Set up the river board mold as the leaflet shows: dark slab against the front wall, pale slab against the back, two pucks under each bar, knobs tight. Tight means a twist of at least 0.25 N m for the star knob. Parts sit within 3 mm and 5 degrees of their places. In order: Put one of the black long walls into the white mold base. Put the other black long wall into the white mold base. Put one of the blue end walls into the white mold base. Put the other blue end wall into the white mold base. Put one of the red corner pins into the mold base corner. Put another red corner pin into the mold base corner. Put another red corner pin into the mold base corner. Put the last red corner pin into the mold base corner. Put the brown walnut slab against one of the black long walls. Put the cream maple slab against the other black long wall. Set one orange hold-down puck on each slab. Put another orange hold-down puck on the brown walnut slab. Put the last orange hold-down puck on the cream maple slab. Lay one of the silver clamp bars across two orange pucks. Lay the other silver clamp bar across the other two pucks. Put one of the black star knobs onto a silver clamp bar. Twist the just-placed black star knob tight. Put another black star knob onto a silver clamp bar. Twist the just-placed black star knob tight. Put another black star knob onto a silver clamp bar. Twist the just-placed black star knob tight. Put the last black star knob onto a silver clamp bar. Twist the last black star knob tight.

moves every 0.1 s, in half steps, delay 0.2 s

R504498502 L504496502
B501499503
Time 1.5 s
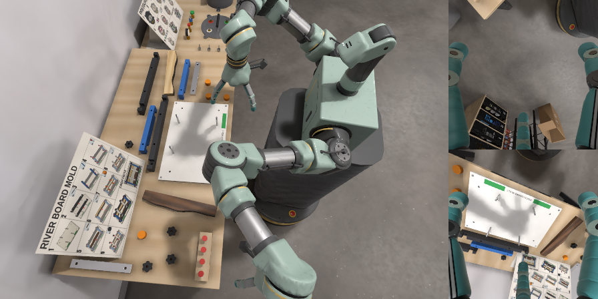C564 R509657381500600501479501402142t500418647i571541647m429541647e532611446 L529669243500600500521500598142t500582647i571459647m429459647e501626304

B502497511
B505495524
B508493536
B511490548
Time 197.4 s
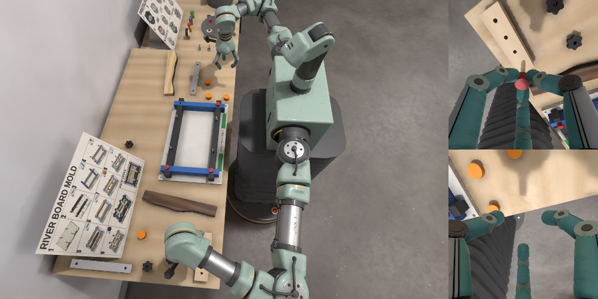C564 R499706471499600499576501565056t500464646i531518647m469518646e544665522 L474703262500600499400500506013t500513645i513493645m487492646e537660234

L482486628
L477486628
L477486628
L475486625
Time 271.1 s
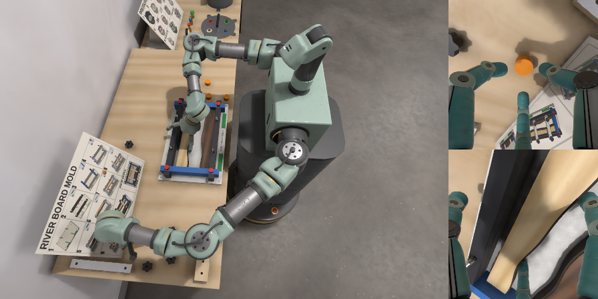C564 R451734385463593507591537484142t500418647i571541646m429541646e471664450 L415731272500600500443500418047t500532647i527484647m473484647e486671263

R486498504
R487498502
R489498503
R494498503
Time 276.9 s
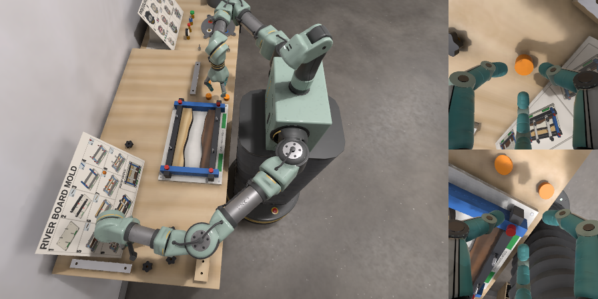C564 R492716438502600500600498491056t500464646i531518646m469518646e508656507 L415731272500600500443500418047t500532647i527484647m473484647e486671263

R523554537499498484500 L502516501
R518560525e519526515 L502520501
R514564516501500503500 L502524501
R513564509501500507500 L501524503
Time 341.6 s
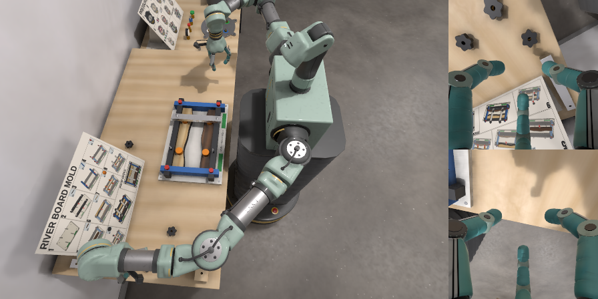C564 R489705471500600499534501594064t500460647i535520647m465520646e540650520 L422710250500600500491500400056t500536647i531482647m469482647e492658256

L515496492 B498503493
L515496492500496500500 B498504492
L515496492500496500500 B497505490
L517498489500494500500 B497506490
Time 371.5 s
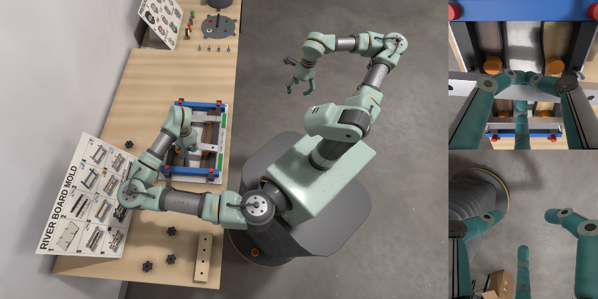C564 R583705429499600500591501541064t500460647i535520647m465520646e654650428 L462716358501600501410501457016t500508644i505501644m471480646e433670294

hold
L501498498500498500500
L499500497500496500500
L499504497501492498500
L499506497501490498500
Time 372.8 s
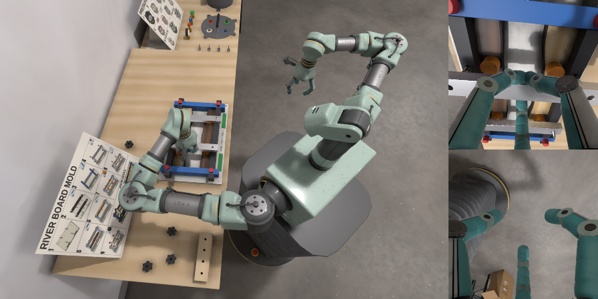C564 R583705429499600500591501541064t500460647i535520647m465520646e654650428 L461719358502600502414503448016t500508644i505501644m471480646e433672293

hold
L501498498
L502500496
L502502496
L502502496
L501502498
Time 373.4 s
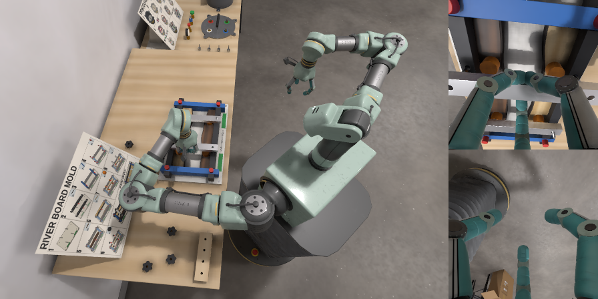C564 R583705429499600500591501541064t500460647i535520647m465520646e654650428 L461720358502600502414502448016t500508644i505501644m471480646e433672293

L501502498
L500502500
L500502500
L500502500
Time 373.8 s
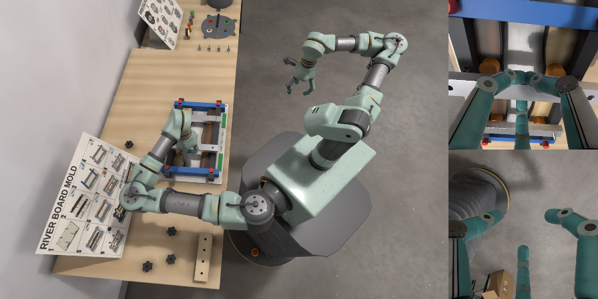C564 R583705429499600500591501541064t500460647i535520647m465520646e654650428 L462721358502600502414502448016t500508644i505501644m471481646e433673293

L501502498502500501500
hold
hold
hold
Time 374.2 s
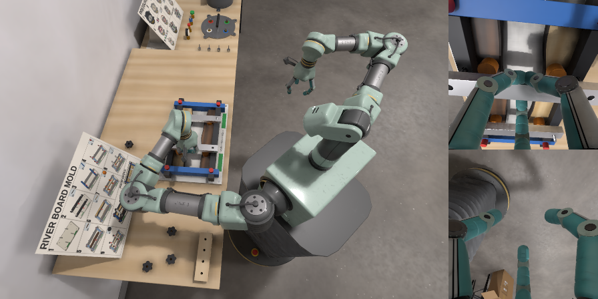C564 R583705429499600500591501541064t500460647i535520647m465520646e654650428 L461722358501600502414502448016t500508644i505501644m471480646e433674293

hold
L499496497
L499498497
L499500497
L500504496
L500504496
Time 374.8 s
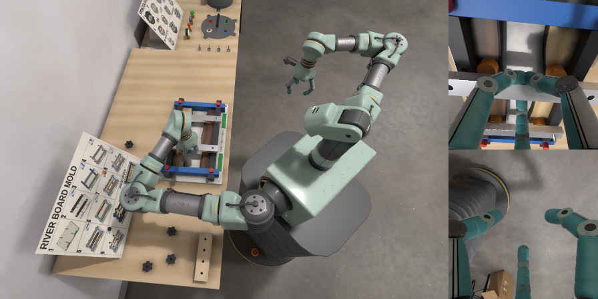C564 R583705429499600500591501541064t500460647i535520647m465520646e654650428 L461722358501600502414502448016t500508644i505501644m471480646e433674293

L500506496
L502506496
L502508496
L502508496
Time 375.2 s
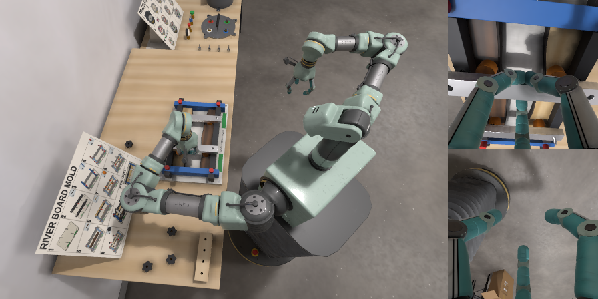C564 R583705429499600500591501541064t500460647i535520647m465520646e654650428 L461723358501600502414502448016t500508644i505501644m471480646e433675292

L502508496
L500506496
L499496497
L499494497
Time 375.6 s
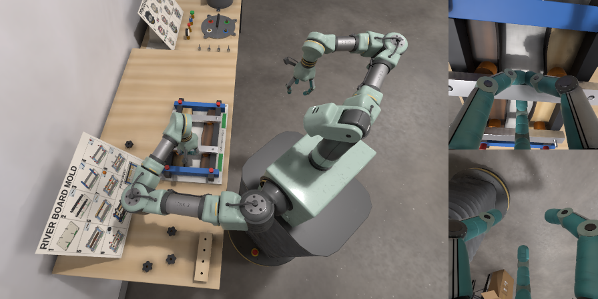C564 R583705429499600500591501541064t500460647i535520647m465520646e654650428 L461725358501600503414502448016t500508644i505501644m471481646e434676292

hold
L502492496
hold
hold
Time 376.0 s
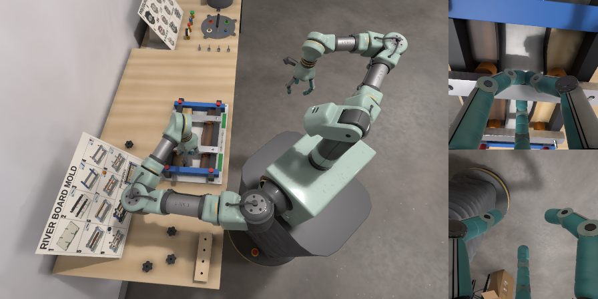C564 R583705430499600500591501541064t500460647i535520647m465520646e654650428 L461725358501600502414502448016t500508644i505501644m471480646e434676292

hold
L500498496
L502500496
L502504496501500498500
L502506496
L499506497
L499504497
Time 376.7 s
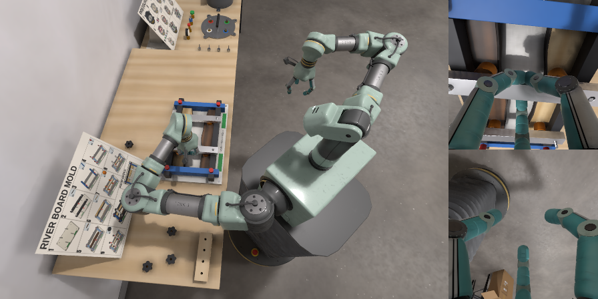C564 R583705429499600500591501541064t500460647i535520647m465520646e654650428 L461726358501600502414503448016t500508644i505501644m471480646e434676292

L499504497
L501504498
L501506498
L499496497
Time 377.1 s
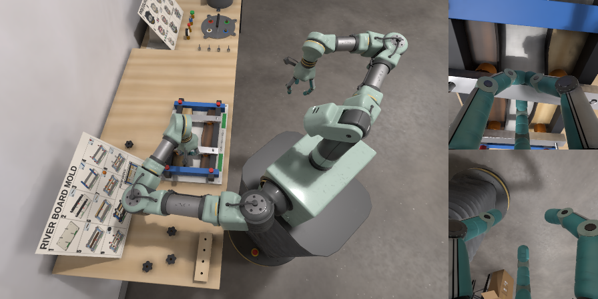C564 R583705429499600500591501541064t500460647i535520647m465520646e654650428 L461726358502600503414503448016t500508644i505501644m471480646e434677292

hold
hold
hold
hold
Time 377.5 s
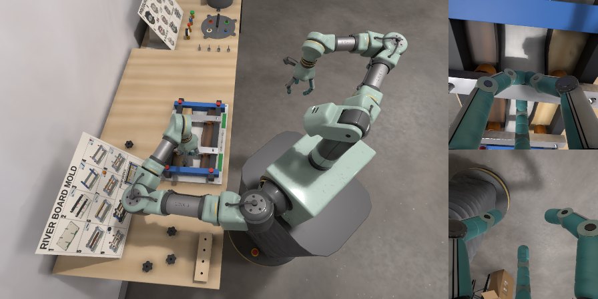C564 R583705430499600500591501541064t500460647i535520647m465520646e654650428 L461727358502600502414503448016t500508644i505500644m471480646e434677292

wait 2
L501496498499500497500
L501498498
hold
L501500498499502497500
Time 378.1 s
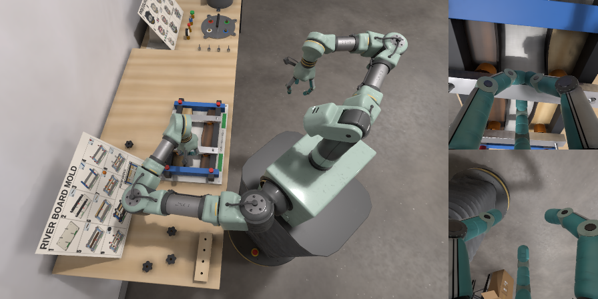C564 R583705429499600500591501541064t500460647i535520647m465520646e654650428 L461726358502600502414503448016t500508644i505501644m471480646e434677292

L501500498500502496500
L501500498
L501498498500500496500
L502498496
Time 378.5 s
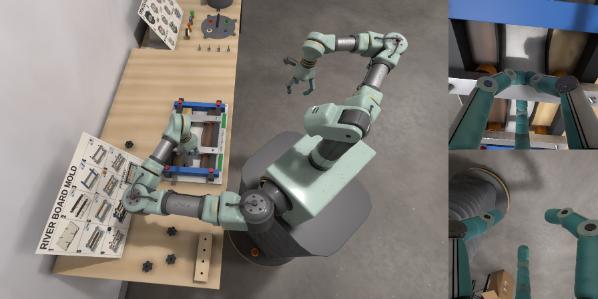C564 R583705429499600500591501541064t500460647i535520647m465520646e654650428 L461727358504600501414504449016t500508644i505501644m471481646e434677292

L502498496
L502498496501500498500
hold
hold
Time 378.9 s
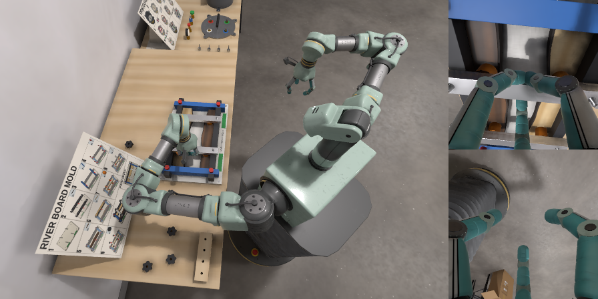C564 R583705429499600500591501541064t500460647i535520647m465520646e654650428 L462728358506600501414506449016t500508644i505501644m471481646e434678292

L501498498t500478485i471514474m533522481
Lt500490495i486506491m515510495
Lt500501500i501500500m500500501
Lt500502500i501499500m499499500
Lt500502499i502499499m498499499
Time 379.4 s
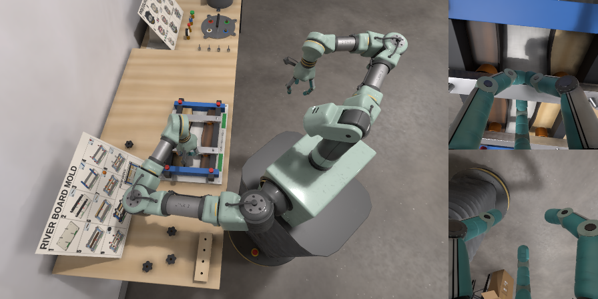C564 R583705429499600500591501541064t500460647i535520647m465520646e654650428 L462728358507600501414506449017t500509644i506500644m471480646e434678292

Lt500503499i502498499m498499499
Lt500515501i515489501m491496500
Lt500524502i529480501m484493500
Lt500522502i525482501
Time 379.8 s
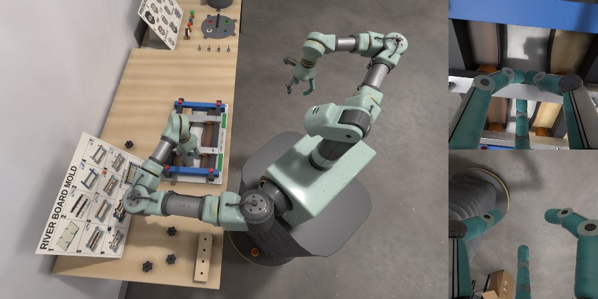C564 R583705429499600500591501541064t500460647i535520647m465520646e654650428 L462728358507600502414506449024t500512644i509499644m468479646e434678292

Lt500514501i514490501m493498500
Lm500501500
Lm504503500
Lm506503500
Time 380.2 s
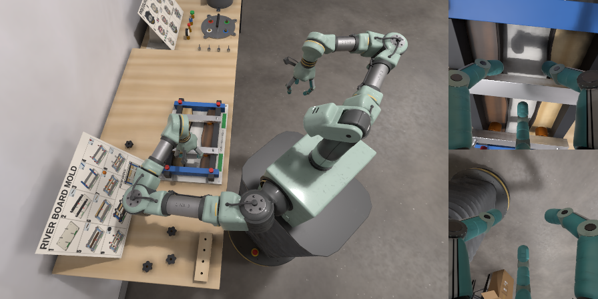C564 R583705429499600500591501541064t500460647i535520647m465520646e654650428 L462728358507600502414506449071t500537647i534481646m454473647e434678292

Lm506504500
Lm506504500
Lm506504500
Lm505503500
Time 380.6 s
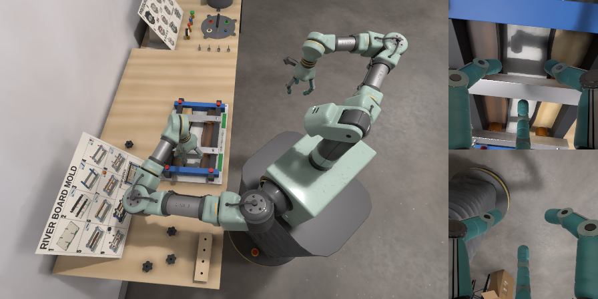C564 R583705429499600500591501541064t500460647i535520647m465520646e654650428 L462728358507600502414506449069t500540647i535480647m459476647e434678292

hold
hold
L499488497
L499476497
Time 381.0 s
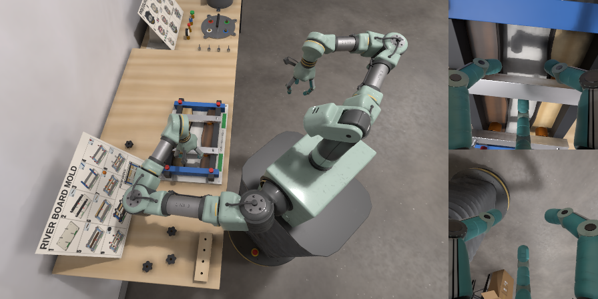C564 R583705429499600500591501541064t500460647i535520647m465520646e654650428 L462728358507600502414506449064t500540647i535480647m465480647e434678292

L499458497
L499446497
L493442483500498500500
L486446463499498502500
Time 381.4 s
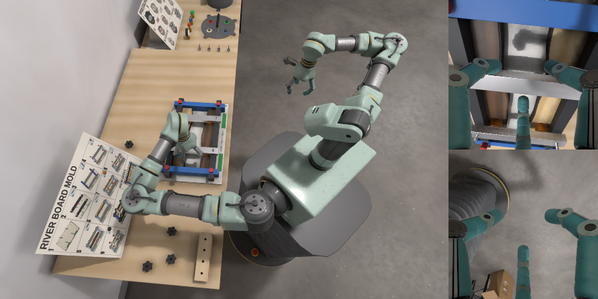C564 R583705429499600500591501541064t500460647i535520647m465520646e654650428 L461724358507600502414506449064t500540647i535480647m465480647e434677292

L473462431498496504500
L464476406498494504500
L456486391498492504500
L454488387497492505500
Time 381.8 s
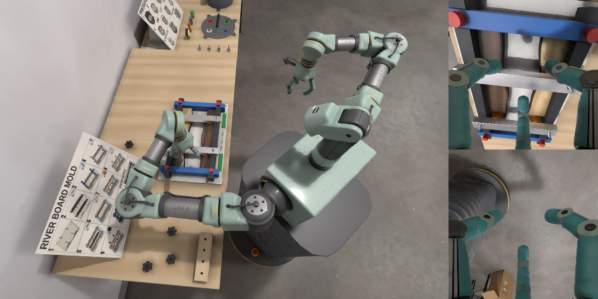C564 R583705430499600500591501541064t500460647i535520647m465520646e654650428 L459716352505600501415505448064t500540647i535480647m465480647e433671288

L454486387497492505500
L454486387497492505500
L462492385498492504500
L471502380498492504500
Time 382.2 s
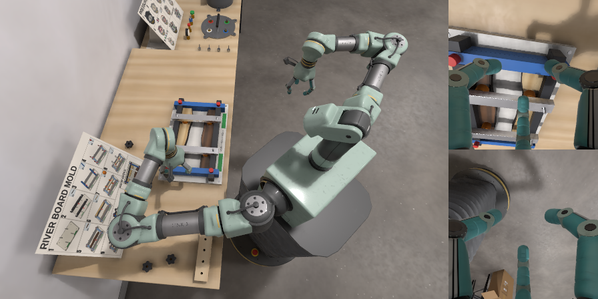C564 R583705429499600500591501541064t500460647i535520647m465520646e654650428 L451714333503600500417502444064t500540647i535480647m465480647e433668268

L482510380499492502500
L489514381499492502500
L490514382500494500500
L491514380500494500500
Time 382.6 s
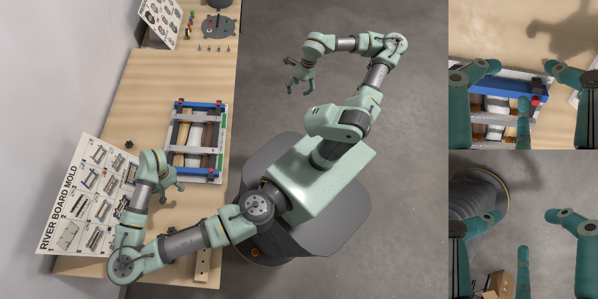C564 R583705429499600500591501541064t500460647i535520647m465520646e654650428 L446715314501600500420501440064t500540647i535480647m465480647e438665247

L491516380500494500500
L497522383500494500500
L502534394
L507542411500496500500
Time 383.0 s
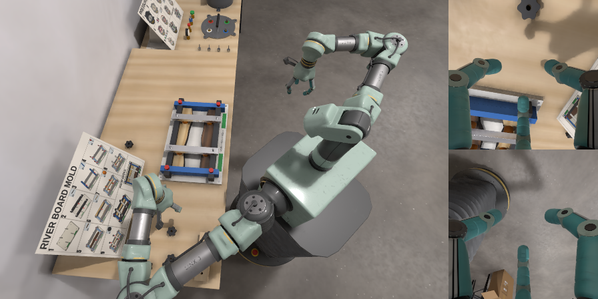C564 R583705429499600500591501541064t500460647i535520647m465520646e654650428 L444718294501600500422501437064t500540647i535480647m465480647e449661226

L508544430
L508538443
L506530458499498502500
L506520472e519500485
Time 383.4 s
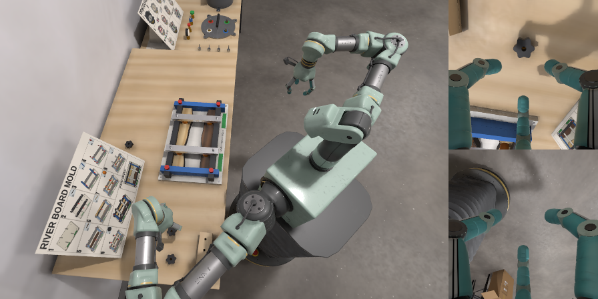C564 R583705429499600500591501541064t500460647i535520647m465520646e654650428 L444725280501600500424501435064t500540647i535480647m465480647e461656213

L504510484
L502504492
hold
hold
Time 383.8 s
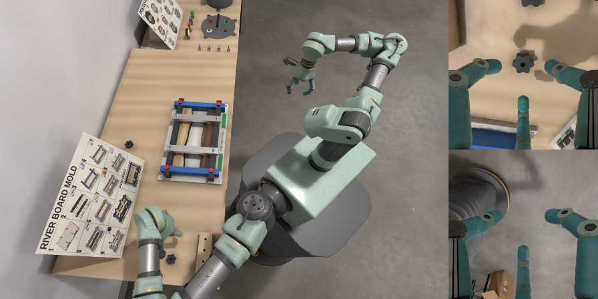C564 R583705429499600500591501541064t500460647i535520647m465520646e654650428 L445728275500600500424500435064t500540647i535480647m465480647e466655210

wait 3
L502498501
hold
hold
L503498499
hold
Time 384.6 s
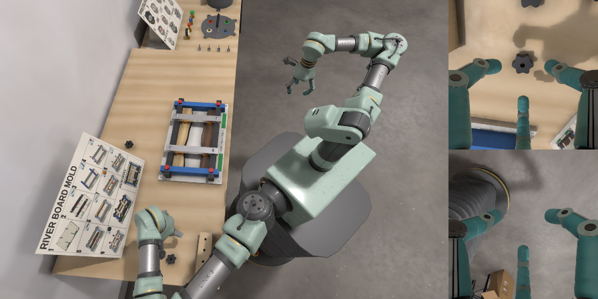C564 R583705429499600500591501541064t500460647i535520647m465520646e654651428 L445729275500600500424500435064t500540647i535480647m465480647e466655209

hold
Lt500503501i501499501m498499501
Lt500513503i510494503m490494503
Lt500525503i523486503m477487503
Lt500536499i530482499m470482499
Lt500526498i525485497m475485497
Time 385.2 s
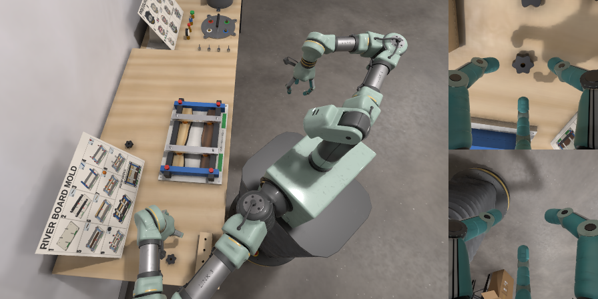C564 R583705429499600500591501541064t500460647i535520647m465520646e654651428 L445729275500600500424500435080t500548649i541476649m459476649e466655209

Lt500516497
Lt500507498
Li502499499m498499499
Lt500501499
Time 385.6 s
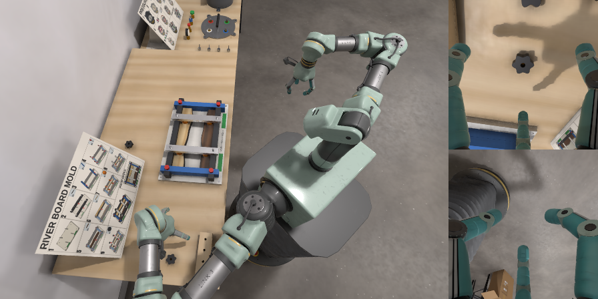C564 R583705429499600500591501541064t500460647i535520647m465520646e654651428 L445729275500600500424500435142t500579648i569460647m431460648e466655209

Lt500496501i497502501m503502501
L502500501t500484504i482511506m518511506
L502504501t500493500i494504500m506503500
L502510501t500495500i498501500m502501500
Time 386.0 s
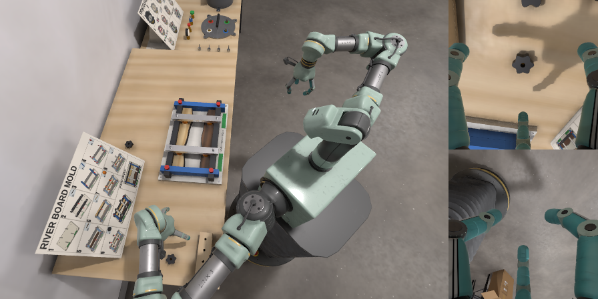C564 R583705429499600500591501541064t500460647i535520647m465520646e654651428 L445729275500600500424500435142t500580647i569460647m431460648e466655209

L503514499t500493501i490506501m510506501
L504518497t500499499i500500498m499500498
L504520497t500494498i497502497m503502497
L502520496t500493498i499501497m501501497
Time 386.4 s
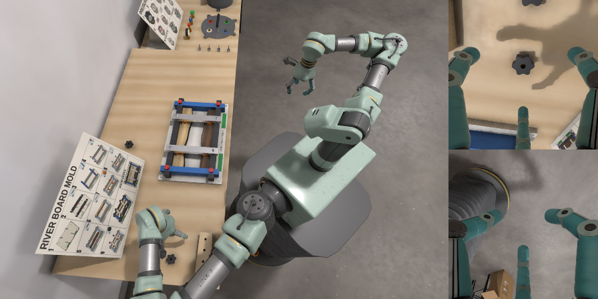C564 R583705429499600500591501541064t500460647i535520647m465520646e654651428 L445731275500600500424500435117t500568649i557467650m443467650e465656210

L501522498t500491499i494504498m506503498
L500522500500500500500t500492499i491505499m508505499
L500526500t500493500i490505500m509505500
L502528501t500494500i489506500m510506500
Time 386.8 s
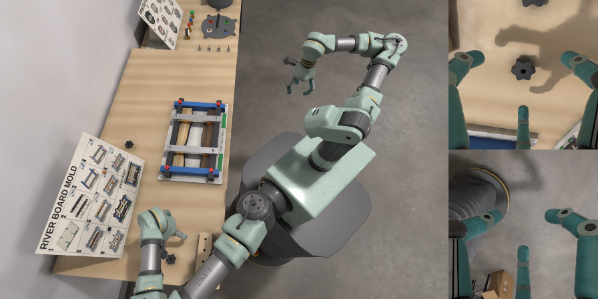C564 R583705429499600500591501541064t500460647i535520647m465520646e654651428 L445734275500600500424500435106t500560647i553470647m447469647e465656210

L502528501t500495500i489506500m511506500
L502528501t500494500i490506500m510506500
L503522499t500493500i490506500m510506500
L502518496t500492500i496502500m505503500
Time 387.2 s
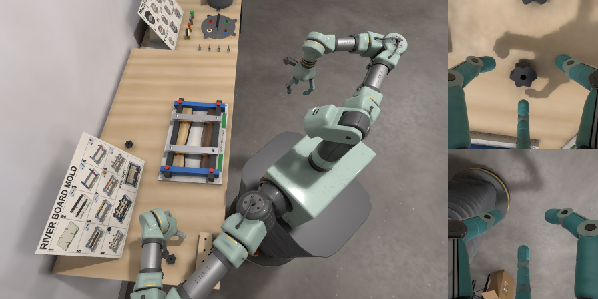C564 R583705429499600500591501541064t500460647i535520647m465520646e654651428 L445739275501600500424500435085t500553647i542476646m457475647e463657212

L502510496t500488500i496502500m505502500
Lt500496499i495503499m505503499
Lt500489497i482510495m518510495
Lt500497500i499501500m502501500
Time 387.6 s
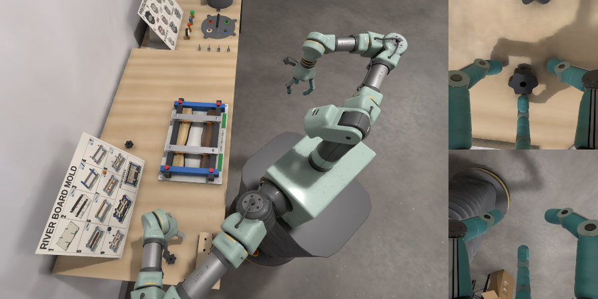C564 R583705429499600500591501541064t500460647i535520647m465520646e654651428 L445743275501600500424500435063t500541647i533481647m466480647e462657212

Lt500492499i493504498m507504498
Lt500500501i507496502m493496502
Lt500499501i499500502m501501502
Lt500498501i499501502m501501502
